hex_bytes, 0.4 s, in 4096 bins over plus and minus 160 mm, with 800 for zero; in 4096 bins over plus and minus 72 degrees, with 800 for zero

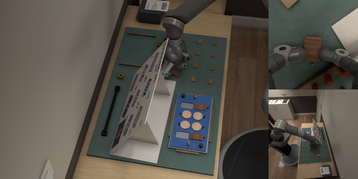R 121 1466 1259, 2 99 -11, -79 -5 -61, 22, tips 0 -25 157, 30 126 155, 0 21 160, -30 126 156. Base. Camera 1487, -3 78 62, 100 4 0

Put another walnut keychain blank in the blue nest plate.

90B6B06CE8048017D4F37800800800800800800800800800800800800800800800
